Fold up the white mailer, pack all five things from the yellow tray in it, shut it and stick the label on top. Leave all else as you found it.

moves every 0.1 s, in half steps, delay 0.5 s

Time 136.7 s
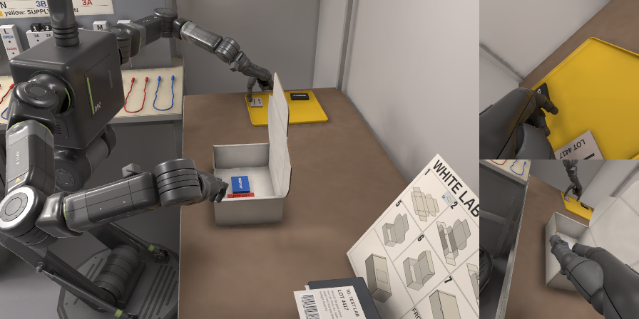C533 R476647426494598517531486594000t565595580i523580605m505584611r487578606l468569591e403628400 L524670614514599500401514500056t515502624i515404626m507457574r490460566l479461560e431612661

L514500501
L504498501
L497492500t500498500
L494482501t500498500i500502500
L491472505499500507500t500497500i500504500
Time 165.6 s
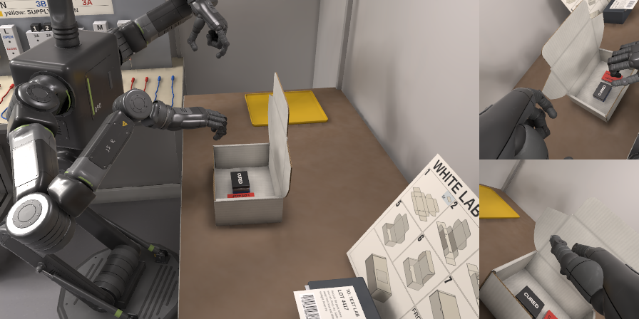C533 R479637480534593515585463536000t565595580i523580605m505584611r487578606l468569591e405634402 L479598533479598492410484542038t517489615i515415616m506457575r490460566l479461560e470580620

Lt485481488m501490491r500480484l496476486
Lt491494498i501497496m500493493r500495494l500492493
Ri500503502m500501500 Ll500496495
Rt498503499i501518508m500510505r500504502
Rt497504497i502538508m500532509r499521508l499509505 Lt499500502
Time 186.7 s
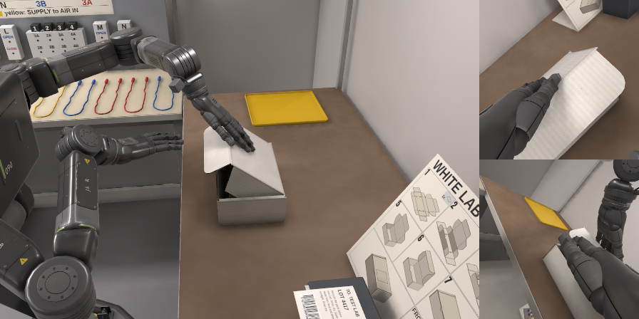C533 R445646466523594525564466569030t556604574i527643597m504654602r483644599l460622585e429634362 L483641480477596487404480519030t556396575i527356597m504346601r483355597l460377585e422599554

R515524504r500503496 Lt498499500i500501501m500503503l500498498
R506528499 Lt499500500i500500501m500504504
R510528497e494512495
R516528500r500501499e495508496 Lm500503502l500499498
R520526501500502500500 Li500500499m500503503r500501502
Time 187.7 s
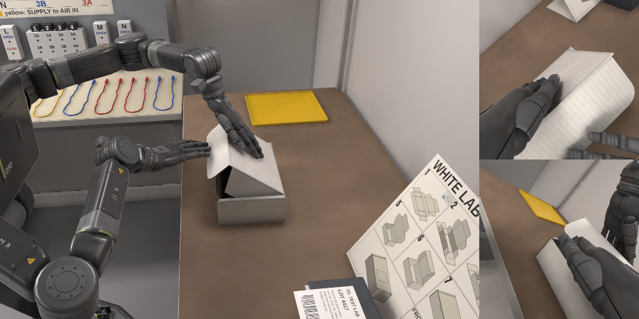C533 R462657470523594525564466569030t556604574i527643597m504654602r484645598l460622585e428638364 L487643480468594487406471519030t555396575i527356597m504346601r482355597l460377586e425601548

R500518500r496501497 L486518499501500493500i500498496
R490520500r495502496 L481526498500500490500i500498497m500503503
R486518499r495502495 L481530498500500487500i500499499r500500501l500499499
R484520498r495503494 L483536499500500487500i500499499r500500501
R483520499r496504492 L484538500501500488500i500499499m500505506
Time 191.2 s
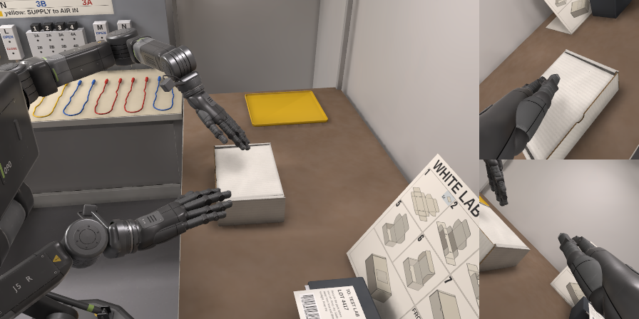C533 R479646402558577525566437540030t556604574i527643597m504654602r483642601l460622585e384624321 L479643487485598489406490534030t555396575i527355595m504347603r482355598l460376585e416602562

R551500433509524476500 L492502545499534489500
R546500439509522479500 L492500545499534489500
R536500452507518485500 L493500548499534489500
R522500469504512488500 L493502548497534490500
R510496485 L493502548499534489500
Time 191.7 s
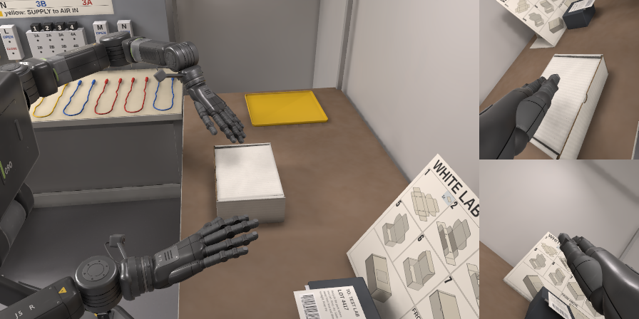C533 R495646382578560517558420518030t556604574i527643597m504654602r483642601l460622585e380634323 L478644499492599492421499561031t555396575i527355595m504347602r482355598l460376585e408607571

L492502545500534490500e484504510
L492500539499530492500
R499498502 L494500531501524493500
L495500519501514496500
hold
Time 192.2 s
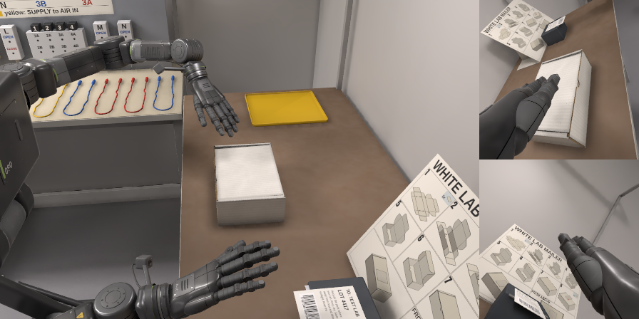C533 R505646369588547508547412504030t556604574i527643597m504654602r483642601l460622585e380652331 L477645511500600491444507582031t555396575i527355595m504347602r482355598l460376585e401611576

hold
hold
Rt503498501i499499502r500501499
Rt518481511i499492509m501493506r500495504l500499501
Rt521453530i498478520m501481515r502453521l502483512
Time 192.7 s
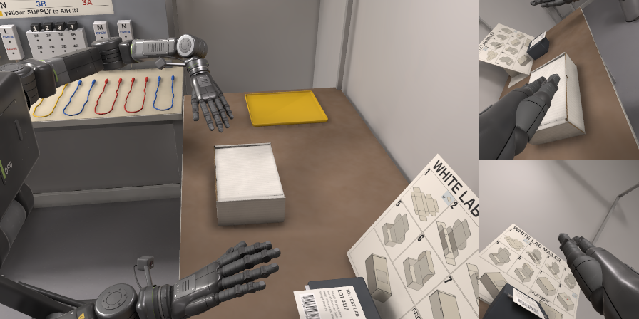C533 R505646369588547508547412505030t556604574i527643597m504654602r483642601l460622585e380653332 L476645520505599490463511592031t555396575i527355595m504347602r482355598l460376585e398613578

Rt501424544i497468524m502466520r505410503l511441515
Rt458409541i498476517m502466516r507408465l517420487
Rt445426523i499485508m501474509r505444445l515437462
Rt455460507i500491504m500484503
Rt480479497i500495502l506497480
Rt493491498r500500495l502500494
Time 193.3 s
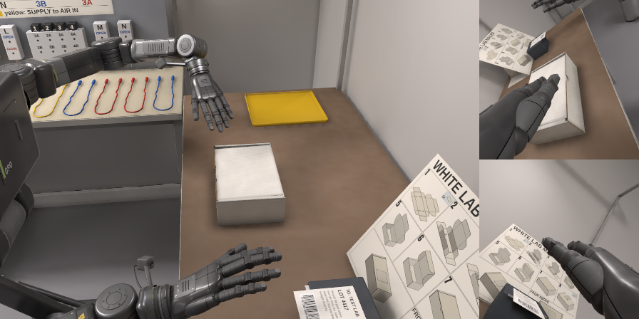C533 R505646369588547508547412505051t577564600i525625615m505635616r485596622l463602599e380653332 L476645519504599490463510592031t555396575i527355595m504347602r482355598l460376585e398612578

Rt493501499i500496501m500497500l501500498
R507506501t494510501i500494501m500492501
R517518501t496512500i500490500m500487500
R529532502t499513500i500492499m500487500e520528526
R538538504t500511500m500488500e526536538
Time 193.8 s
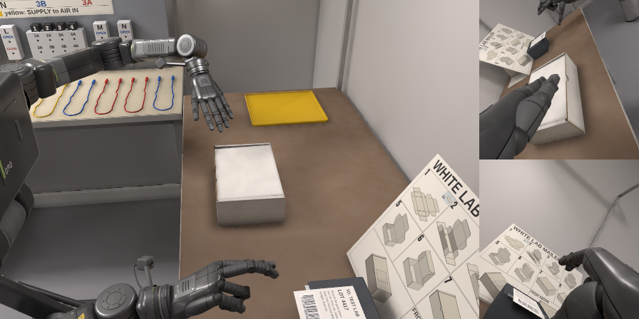C533 R505646369588547508547412505096t521490624i524605625m506606625r490540567l479539561e380653332 L476645519504599490463510592031t555396575i527355595m504347602r482355598l460376585e398612578

R549540503500502500500t500513500i500494499m500488500
R556536503t500512500i500490500m500488500
R555524505t500511500i500488500m500488500
R549512506t500510500i500488500m500488500
R536502503t500508500i500488500m500489500
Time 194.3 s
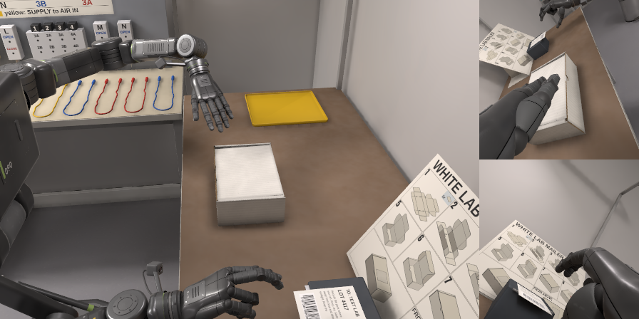C533 R511652370588547508547412505071t515505624i524592625m506591625r490540566l479539560e384659338 L476645519504599491463510592031t555396575i527355595m504347602r482355598l460376585e399613578

R523498503t500502500i500490500m500495500
R510496500t500502500i500495500m500497500
Ri500499500
Rt500506499i500498499m500496499r500500498l500500498
Rt500503500i500496500m500497500r500500501l501500500
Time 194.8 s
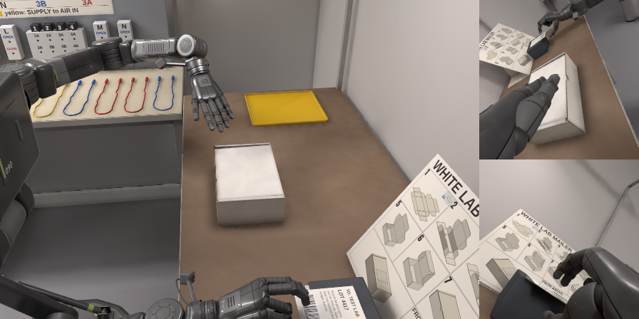C533 R525658371588547508547412504038t515521624i524576625m506573625r490540566l479539560e395666351 L476645519504599491463510592031t555396575i527355595m504347602r482355598l460376585e398612578

Rt500504500i500495500m500495500r500500501
Rt500503500r500500501l500500501
Rt500504500i500495500m500495500
Rt500504500i500495500m500495500
Rt500504500i500495500m500495500
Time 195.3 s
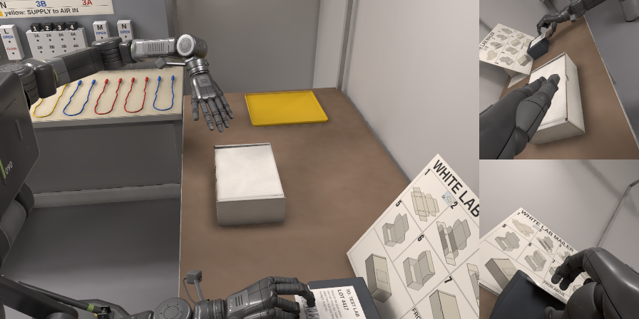C533 R526658371588547507547412504029t515525624i524570625m506568625r490540565l479539559e397666352 L476645519504599490463510592031t555396575i527355595m504347602r482355598l460376585e398612578

Rt500504500i500495500m500495500
Rt500504500i500495500m500495500
Rt500504500i500495500m500495500
Rt500504500i500495500m500495500
Rt500504500i500495500m500495500
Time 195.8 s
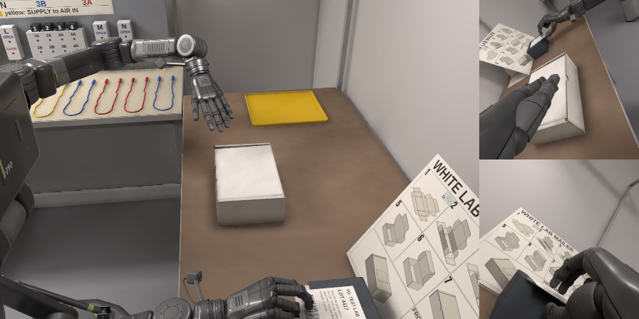C533 R526658371588547507547412504016t515530624i524562625m506561625r490540566l478539560e397666352 L476645519504599490463510592031t555396575i527355595m504347602r482355598l460376585e398612578

Rt500504500i500495500m500499500
Rt500504500i500499499m500501499
Ri500500499
Rt500504499i499496499m500496499l501500499
R500498500t500506498i498493499m500494499r500500497l501500497
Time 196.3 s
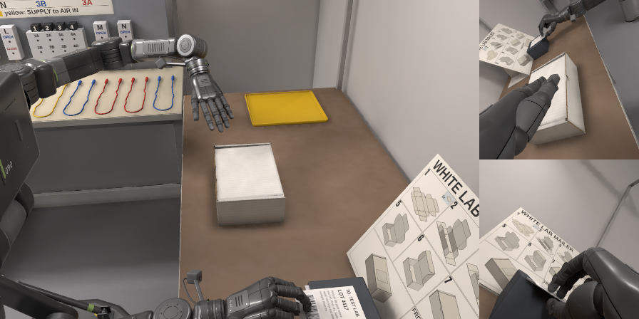C533 R526658371588547507547412504005t515536624i524555626m506555626r490540566l478539560e397666352 L476645519504599490463510592031t555396575i527355595m504347602r482355598l460376585e398612578

Ri498493498
Rr500500497
Ri499496498r500500497l501500497
hold
Rr500500497
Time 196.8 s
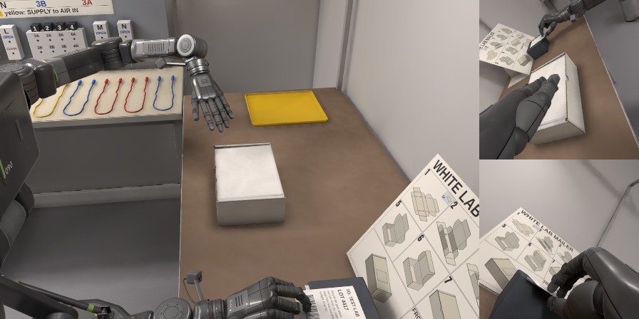C533 R526658371588547507547412504000t515538625i524554626m506554626r490540565l479539559e397666352 L476645519504599490463510592031t555396575i527355595m504347602r482355598l460376585e398612578

Rr500501497l500501498
hold
hold
R497496500t500506498r500501499l500501499
R496492499
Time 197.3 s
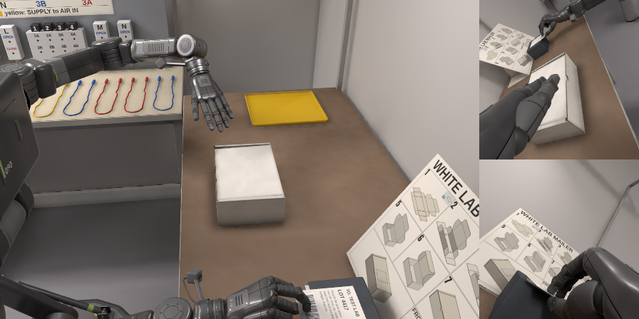C533 R526658371588547507547412504000t515538624i523553626m506553626r490540561l479539555e397666352 L476645519504599490463510592031t555396575i527355595m504347602r482355598l460376585e399612578

R493480499
R488466499m500496498r499501499
R483446499
R480430499
R485414506e507420442
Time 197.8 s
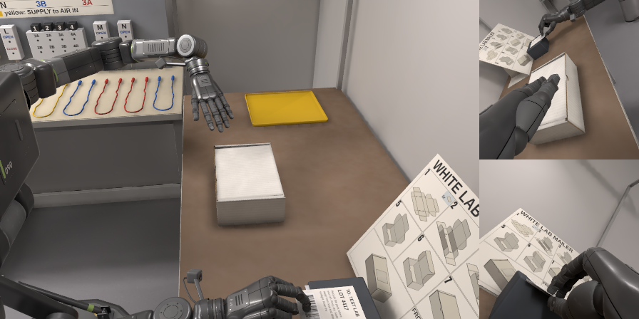C533 R526657371588547507547412504000t515539624i523553626m506553626r490541558l479541553e397665351 L476645519504599490463510592031t555396575i527355595m504347602r482355598l460376585e398612578

R490404515e517414450
R491414541e522430472
R490434571e529458495
R484456592t501506498i500497499m499496498e534486514
R477476604e535506527
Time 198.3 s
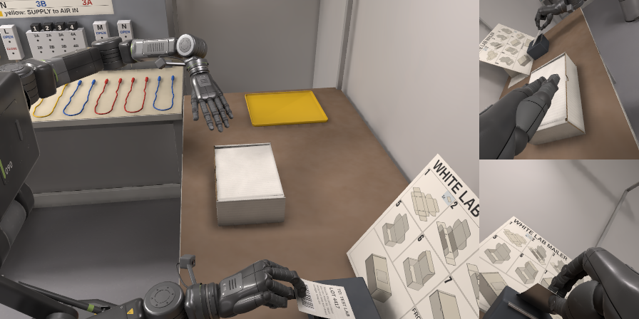C533 R523645371588547507547412504000t515540624i523552625m507552625r490542558l478541553e396656342 L476645519504599490463511592031t555396575i527355595m504347602r482355598l460376585e398612578

R474488607e534516537
R472494606e535522543
R472496606e537526550
R471498607e538526555
R471498607e540526562
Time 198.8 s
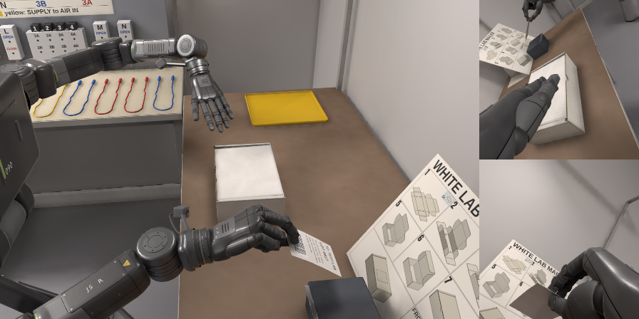C533 R521628387588547507547412504000t515540624i524552625m506552625r490542558l478541553e403642336 L476645519504599491463510592031t555396575i527355595m504347602r482355598l460376585e399613578

R472498606e538526568
R472498606e537524575
R471496604e535522581
R470498606e533520584
R471498604500502500500e530516590 L498498499
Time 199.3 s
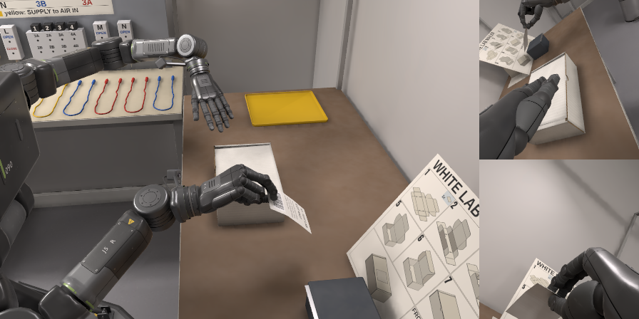C533 R514628416588547507547412504000t515540624i524552625m506551625r490542558l478541553e413647348 L476645520504599491463510592031t555396575i527355595m504347602r482355598l460376585e398612578

R471496604e525512594
R472498603e521508593
R474498597e516504589
R477498584e511502580
R480496564e506500563
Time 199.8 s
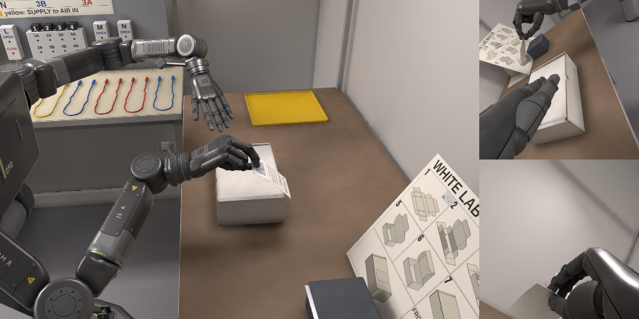C533 R507628444588547507547412504000t515540624i524552625m506551625r490542558l478541553e422654368 L476645520504599490463510592031t555396575i527355595m504347602r482355598l460376585e398613578

R485498542e502498542
R492498519e503498522
Re503498510
hold
hold
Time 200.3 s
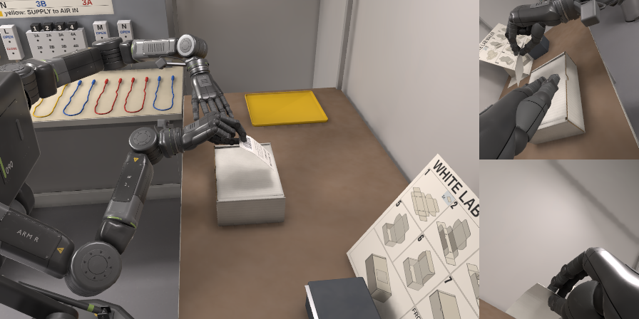C533 R501627470588547506547412504000t515540624i524552625m506551625r490542558l478541553e427656392 L476645520504599490463511592031t555396575i527355595m504347602r482355598l460376585e398612578

hold
hold
R497498495500502500500
hold
hold
hold
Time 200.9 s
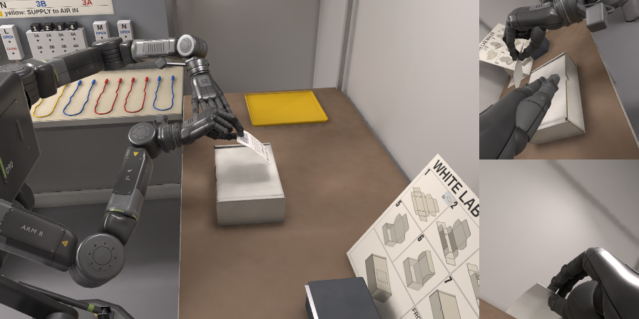C533 R499627474588547506547412504000t515540624i524552625m506551625r490542558l478541553e428655397 L476645520504599490463511592031t555396575i527355595m504347602r482355598l460376585e399613578

R501512498 L513506493
R504528498 L531514489500498500500
R507540498 L552524483
R507542498 L569532478500498500500
R502538497 L575536476500498500500
R498534496e491510493 L575536476501496498500
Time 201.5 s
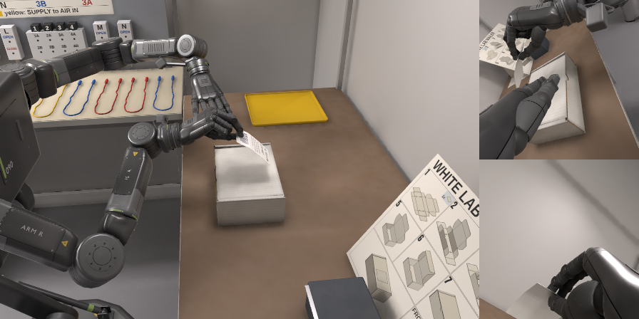C533 R499628474588547506547412503000t515540624i524552625m506551625r490542558l478541553e428656397 L476645520504599490463511592031t555396575i527355595m504347602r482355598l460376585e399613578

R491526498e492506494 L560528479
R487520497500500503500e492508497 L542520485501498498500
R481518498499500507500e494510498 L522510492
R481518498500500510500 L506502492
R481520498499500514500 L502500481
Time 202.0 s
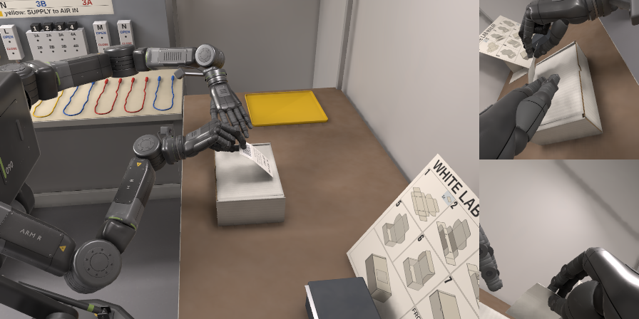C533 R501638473588547505547412503000t515540624i524552625m506551625r490542558l478541553e424660396 L493653515504599490461511591031t555396575i527355595m504347602r482355598l460376585e414617565

R482524496499500517500 L504506465
R485526496499500520500 L505510455e512500482
R490524497498500522500 L506510454
R491512498 L506508454
R494504498499500504500 L505512458
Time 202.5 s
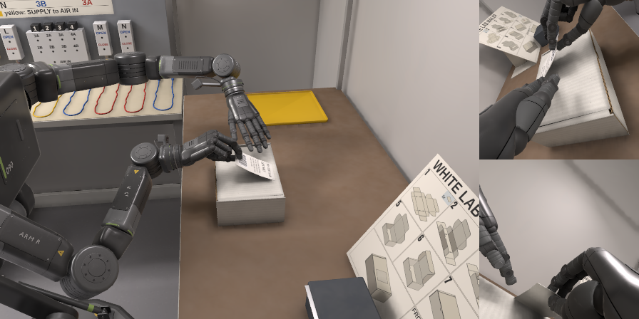C533 R498644473586551505551414504000t515540624i524552625m506551625r490542558l478541553e423662396 L501658512504599490460510591031t555396575i527355595m504347602r482355598l460376585e418618559

L499514469
L495518481
L493516489
L494512495
L496512499r500501501
